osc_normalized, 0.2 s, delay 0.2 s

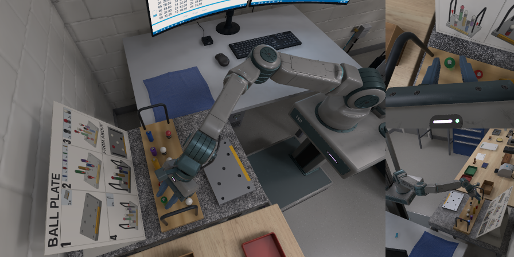R 820 44 996, 59 16 -79, 27 -96 0, 36. Camera 793 221 1643, -20 -49 -85, -92 40 -2

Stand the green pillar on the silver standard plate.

[0.002, 0.001, -0.009, 0.000, 0.000, 0.000, 0.35]
